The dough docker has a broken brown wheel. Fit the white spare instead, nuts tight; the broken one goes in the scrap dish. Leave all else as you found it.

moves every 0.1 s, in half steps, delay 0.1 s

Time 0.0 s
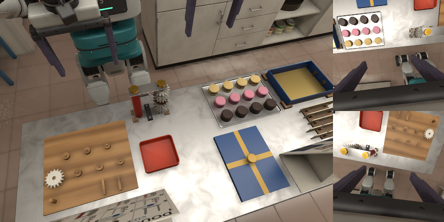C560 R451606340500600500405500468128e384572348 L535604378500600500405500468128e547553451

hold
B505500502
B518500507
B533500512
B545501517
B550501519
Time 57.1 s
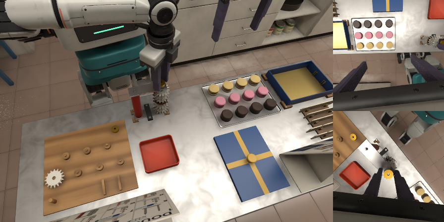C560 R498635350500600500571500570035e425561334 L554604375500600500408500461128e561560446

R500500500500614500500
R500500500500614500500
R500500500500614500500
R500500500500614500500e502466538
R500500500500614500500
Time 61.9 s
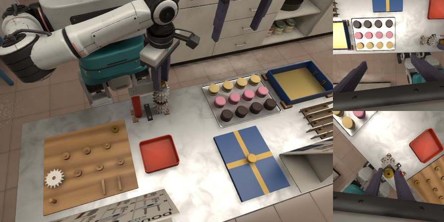C560 R498635350500600500430500428035e429580324 L554604375500600500408500461128e561560446

R498500500500614500500
R500498500500614500500
R500500500500614498500
R500500500500614500500
R500500500500614500500
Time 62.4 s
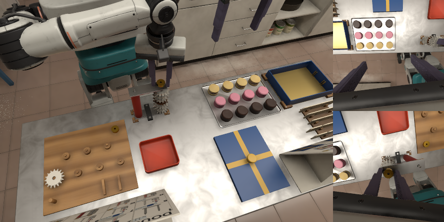C560 R498635350500600500404500528035e427573327 L554604375500600500408500461128e561560446

R500500502500614500500
R500500502500614498500e492468516
R500500500500616498500
R500498500500616500500
R500498500500614500500
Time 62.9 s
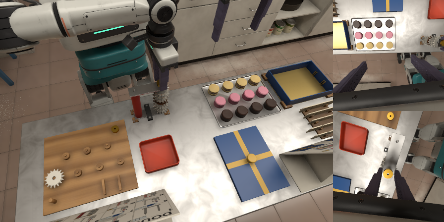C560 R498635350500600500482501598035e425565331 L554604375500600500408500461128e561560446

R500500500500614500500
R500500500500614500500e496468524
R500500500500614500500
R500500500500614500500
R500500500500614500500
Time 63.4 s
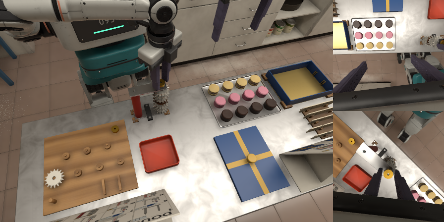C560 R498635350499600500579501562035e425557338 L554604375500600500408500461128e561559446

R500500500500614500500e500468536
R500500500500614500500
R500500500500614500500
R500498500500614500500
R500498500500606500483
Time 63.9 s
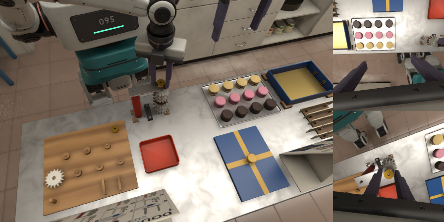C560 R498635350500600501591501459035e425550348 L554604375500600500408500461128e561559446

R500500502500566500500
hold
hold
hold
hold
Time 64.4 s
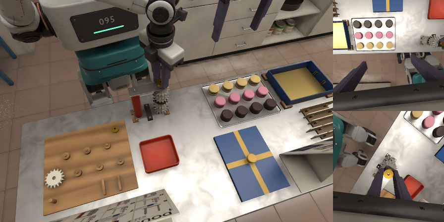C560 R498635350500600501568500426027e426548351 L554604375500600500408500461128e561559446

hold
hold
R498502500498452500500
R498500500498406500500
R498500498498390500500
R498500498500388500500
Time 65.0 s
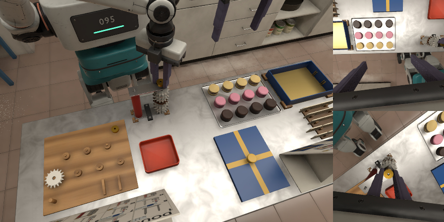C560 R498635350500600499596500474027e425551345 L554604375500600500408500461128e561559446

R500500498500386500500e496526468
R500500498500386500500
R500500500500388500500
R500500500500388500500
R500500500500388500500
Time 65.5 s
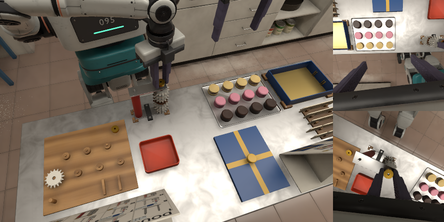C560 R498635350500600500569500573027e425559336 L554604375500600500408500461128e561560446

R500500500500388500500
R500500500500388500500
R500500500500388500500e502526480
R500500500500388500500
R500500502500388500500
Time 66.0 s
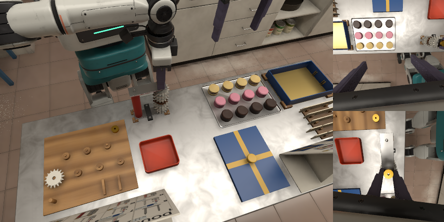C560 R498635350501600500470500595027e425568330 L554604375500600500408500461128e561560446

R500500502500388500500
R500500500500388500500
R500500500502388500500e506522490
R500500500500388500500
R500500502500388500500
